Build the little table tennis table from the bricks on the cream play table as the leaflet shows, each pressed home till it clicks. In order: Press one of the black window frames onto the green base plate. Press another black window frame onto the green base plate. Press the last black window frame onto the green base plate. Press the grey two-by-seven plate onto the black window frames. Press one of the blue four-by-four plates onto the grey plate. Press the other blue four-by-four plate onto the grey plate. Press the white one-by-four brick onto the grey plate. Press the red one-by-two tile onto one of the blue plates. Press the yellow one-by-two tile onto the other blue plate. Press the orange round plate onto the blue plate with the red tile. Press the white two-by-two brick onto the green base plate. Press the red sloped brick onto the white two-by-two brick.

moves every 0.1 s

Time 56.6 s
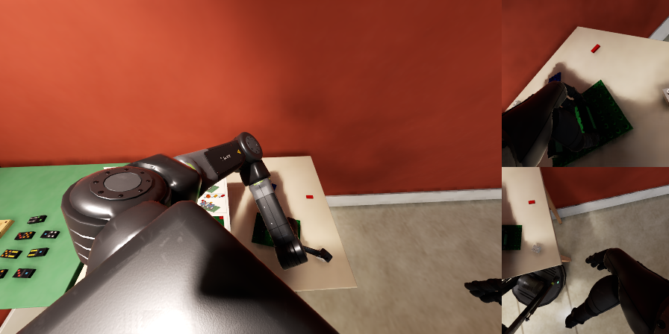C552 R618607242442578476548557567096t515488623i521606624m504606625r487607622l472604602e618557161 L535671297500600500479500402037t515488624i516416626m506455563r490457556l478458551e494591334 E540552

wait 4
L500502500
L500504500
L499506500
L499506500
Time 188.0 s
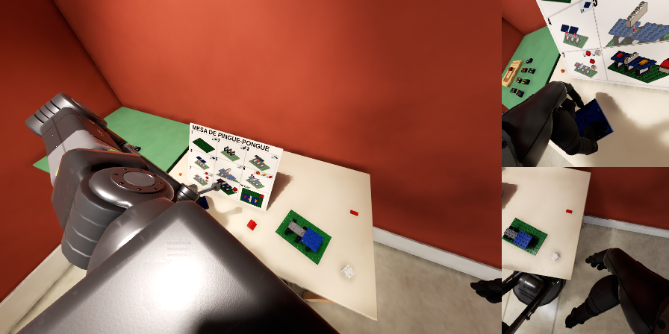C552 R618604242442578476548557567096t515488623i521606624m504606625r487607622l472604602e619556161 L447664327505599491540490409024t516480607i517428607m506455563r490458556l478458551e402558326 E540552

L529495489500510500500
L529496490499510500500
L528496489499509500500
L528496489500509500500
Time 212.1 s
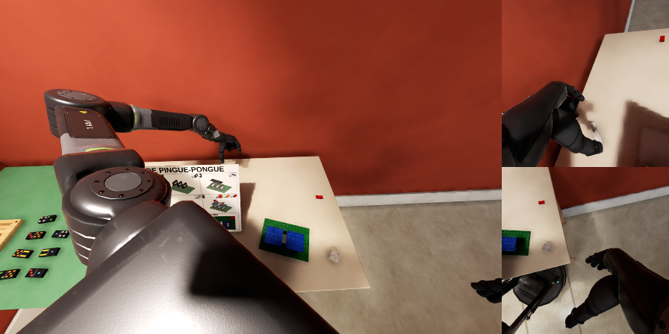C552 R618604242442578476548557567096t515488623i521606624m504606625r487607622l472604602e619556161 L478645377511596475427491432057t515503624i515404625m506456574r490460566l478461559e405556329 E540552

hold
L501500499
hold
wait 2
L497504500
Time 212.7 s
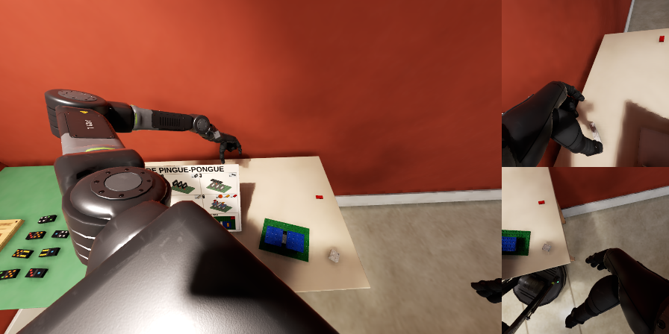C552 R618604242442578476548557567096t515488623i521606624m504606625r487607622l472604602e619556161 L479645377511596475427491432057t515503624i515404625m506456574r490460566l478461559e405556330 E540552

L495510501
L492518503500501500500
L492523504
L491529504
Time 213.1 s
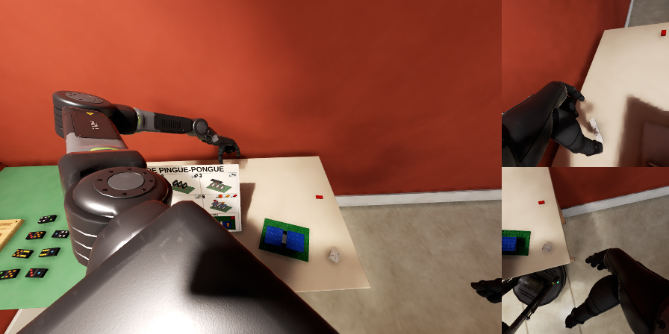C552 R618604242442578476548557567096t515488623i521606624m504606625r487607622l472604602e619556161 L476651378511596475427491433057t515503624i515404625m506456574r490460566l478461559e407558331 E540552

L491532503
L493532502500500500500
L496528501
L499522500e510510506
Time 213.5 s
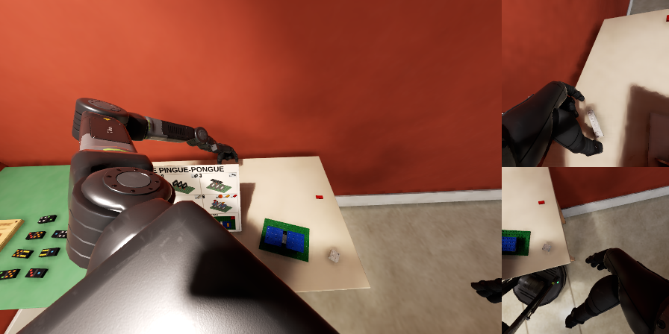C552 R618604242442578476548557567096t515488623i521606624m504606625r487607622l472604602e619556161 L473664379511596474427491433057t515503624i515404625m506456574r490460566l478461559e411564333 E540552

L501516499e508508504
L501508499e504505502
L500503499500500500500e501502500
hold
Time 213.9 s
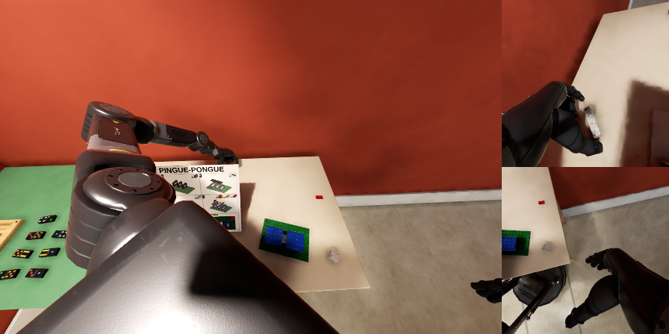C552 R618604242442578476548557567096t515488623i521606624m504606625r487607622l472604602e619556161 L473669379511596474427491433057t515503624i515404625m506456574r490460566l478461559e413567334 E540552

hold
hold
L500501500t500497500i500502500
L500504500t501490501i501510501m500500499r500499498l501500499
L500507500501500499500t500497500i500503500m501500500r500499500l501500500
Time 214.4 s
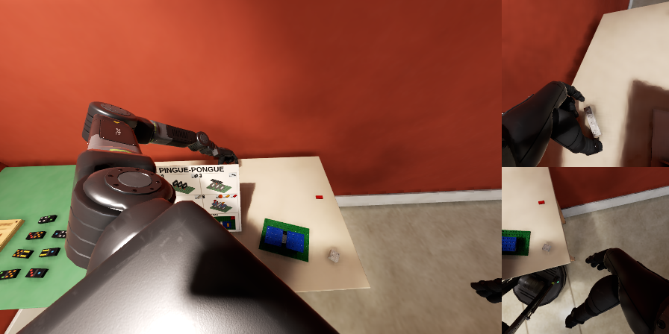C552 R618604242442578476548557567096t515488623i521606624m504606625r487607622l472604602e619556161 L473669379511596474427491433055t515501624i515405625m506456574r490460566l478461559e413567334 E540552

L500509500t500493501i500506501m500500499r500500499
L500510499501500498500t500502500i500497500m500500501r500500501l500500501
L499510499
L499508499501500499500i500497499
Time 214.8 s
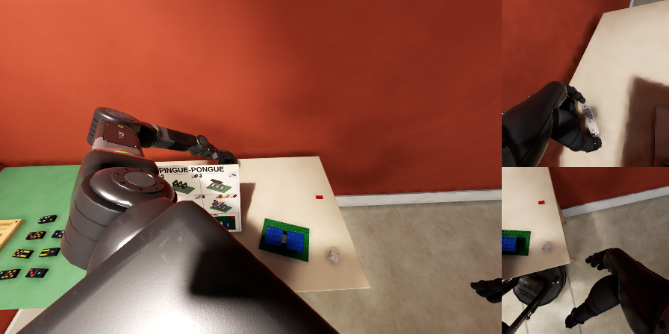C552 R618604242442578476548557567096t515488623i521606624m504606625r487607622l472604602e619556161 L473674379513596475426493433049t515497625i515408626m506456574r490460566l479461560e414571334 E540552

L500506499
L500503500501500500500
hold
hold
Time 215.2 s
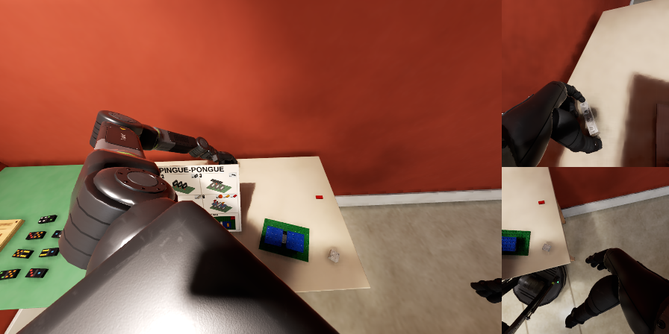C552 R618604242442578476548557567096t515488623i521606624m504606625r487607622l472604602e619556161 L473676379514596476426494433051t515499625i515408625m506456575r490460566l479461560e414572333 E540552

Lt500501500
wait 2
L501499500501500499500t500497500i500506500
L501499501502500498500e497506496
Lt500497500i500506500e497505496
L500500500t500497500i500506500
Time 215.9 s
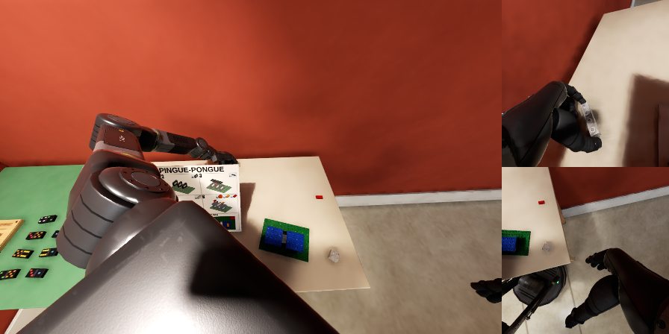C552 R618604242442578476548557567096t515488623i521606624m504606625r487607622l472604602e619556161 L473676379515596478426496433046t515496625i515414625m506456575r490460566l479461560e413574332 E540552

Lt500497500i500506500
Lt500497500i500505500
Lt500501500i500501500
Lt501489500i501512499m500500498r500500498l500500499
Lt501475498i502524496m500500497r500500497l500500497
Lt502465495i503532493m500500497l501500497
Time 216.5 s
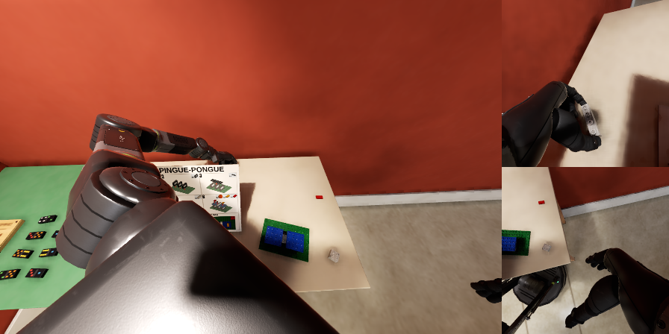C552 R618604242442578476548557567096t515488623i521606624m504606625r487607622l472604602e619556161 L473676380515596478426496433041t515494625i515420625m506456574r490460565l479461559e413574332 E540552

Lm500500497r500500497
Lt502465494i504533492m500500497r500500497l501499497
Lm500500497
Lm500500497r500500497l500500498
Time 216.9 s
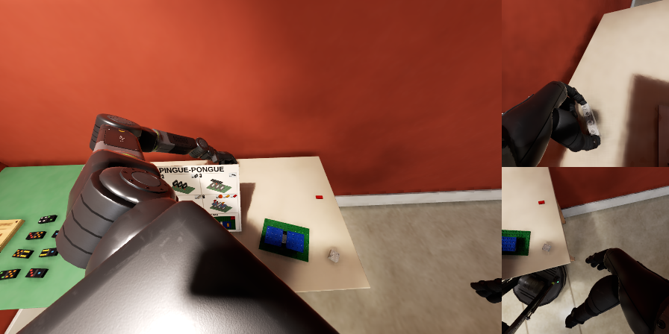C552 R618604242442578476548557567096t515488623i521606624m504606625r487607622l472604602e619556161 L473676380515596478426496433039t515492625i516420625m506456570r491460562l479460555e413574332 E540552

Li502533491m500500497l500500498
L500496500m500500497r499500497l500500498
L500489500
L500480500500500501500t503466493m500500497r500499498l500499498
